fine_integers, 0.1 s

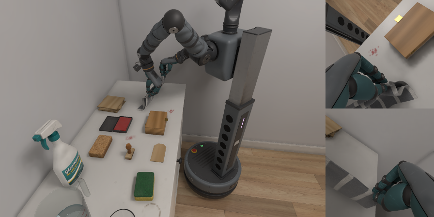R 336 219 920, 23 17 -96, 77 57 29, 0, tips 15 40 124, 21 52 126, 5 49 125, -12 47 122, -28 49 109. L 191 417 919, 30 23 -92, 75 55 38, 0, tips 15 -40 125, 22 -52 126, 8 -50 127, -13 -48 122, -27 -49 109. Camera -558 851 1461, 66 -46 -60, -58 -81 -3
33641,21893,91962,13445,26627,3862,0,1473,3991,12408,2130,5154,12600,490,4926,12494,-1244,4710,12198,-2765,4876,10947,19077,41685,91876,13219,26100,5206,0,1535,-4023,12533,2206,-5195,12610,764,-5009,12712,-1251,-4753,12203,-2724,-4892,10933

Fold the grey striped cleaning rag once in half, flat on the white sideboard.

31206,20036,88592,13611,26940,3200,0,1938,7234,10778,1889,2962,11602,429,4095,11996,-1244,4789,12199,-2801,4948,10941,16615,39792,88615,13233,26174,4905,0,1949,-7735,10656,1899,-3211,11686,472,-3691,12011,-1244,-4715,12188,-2706,-4942,10929
